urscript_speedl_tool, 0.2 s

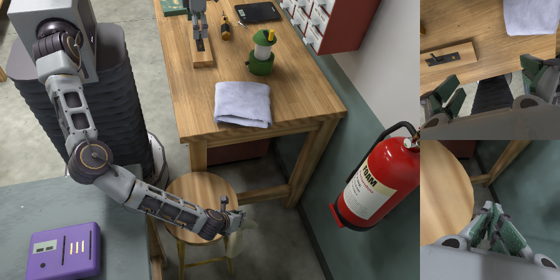R 120 1097 477, 50 75 43, 83 -29 -47, 3. L -43 658 1031, 0 100 0, 21 0 -98, 112. Camera 1798, 1 79 61, 100 -1 0

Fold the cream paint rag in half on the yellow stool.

speedl(in_tool([0.005, -0.137, -0.009, 0.19, -0.33, -0.19]), a=5) # right
rq_move(242) # right
speedl(in_tool([0.000, 0.000, 0.000, 0.00, 0.00, 0.00]), a=5) # left
rq_move(0) # left
